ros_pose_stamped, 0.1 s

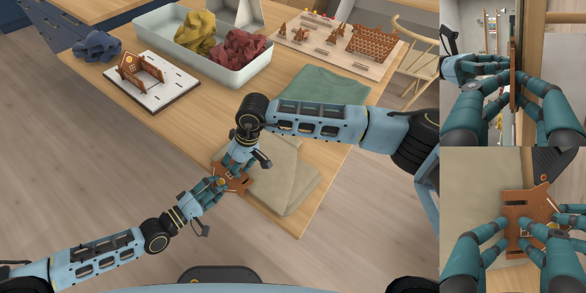R 426 -55 36, -6 8 -99, -63 77 10, 13, tips 19 -14 131, 19 15 131, -19 15 131, -19 -15 131. L 378 0 19, 64 -77 1, 1 0 -100, 0, tips 19 7 130, 19 -8 131, -19 -8 130, -19 8 130. Base. Head 0 55. Camera 125 0 579, 57 0 -82, 0 -100 0
right_pose: {position: {x: 0.4261, y: -0.0552, z: 0.0356}, orientation: {x: 0.337, y: -0.940, z: -0.049, w: 0.016}}
right_gripper: {position: 0.0132}
right_thumb: {thumb_x: 0.0188, thumb_y: -0.0142, thumb_z: 0.1310}
right_index: {index_x: 0.0186, index_y: 0.0152, index_z: 0.1313}
right_middle: {middle_x: -0.0186, middle_y: 0.0153, middle_z: 0.1313}
right_ring: {ring_x: -0.0186, ring_y: -0.0148, ring_z: 0.1312}
left_pose: {position: {x: 0.3780, y: 0.0001, z: 0.0190}, orientation: {x: -0.239, y: 0.663, z: -0.667, w: 0.242}}
left_gripper: {position: 0.0000}
left_thumb: {thumb_x: 0.0186, thumb_y: 0.0075, thumb_z: 0.1303}
left_index: {index_x: 0.0186, index_y: -0.0083, index_z: 0.1305}
left_middle: {middle_x: -0.0186, middle_y: -0.0082, middle_z: 0.1304}
left_ring: {ring_x: -0.0186, ring_y: 0.0077, ring_z: 0.1303}
base: {forward: 0.0000, left: 0.0000, turn_left: 0.000}
head: {pan: 0.000, tilt: 0.961}

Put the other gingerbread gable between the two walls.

right_pose: {position: {x: 0.4251, y: -0.0547, z: 0.0327}, orientation: {x: 0.337, y: -0.940, z: -0.051, w: 0.017}}
right_gripper: {position: 0.0143}
right_thumb: {thumb_x: 0.0187, thumb_y: -0.0150, thumb_z: 0.1312}
right_index: {index_x: 0.0186, index_y: 0.0155, index_z: 0.1312}
right_middle: {middle_x: -0.0186, middle_y: 0.0151, middle_z: 0.1312}
right_ring: {ring_x: -0.0186, ring_y: -0.0150, ring_z: 0.1317}
left_pose: {position: {x: 0.3779, y: 0.0002, z: 0.0186}, orientation: {x: -0.239, y: 0.663, z: -0.667, w: 0.242}}
left_thumb: {thumb_x: 0.0186, thumb_y: -0.0122, thumb_z: 0.1197}
left_index: {index_x: 0.0186, index_y: 0.0198, index_z: 0.1127}
left_middle: {middle_x: -0.0186, middle_y: 0.0191, middle_z: 0.1128}
left_ring: {ring_x: -0.0186, ring_y: -0.0201, ring_z: 0.1121}
base: {forward: 0.0000, left: -0.0001, turn_left: 0.000}
head: {pan: -0.002, tilt: 0.960}
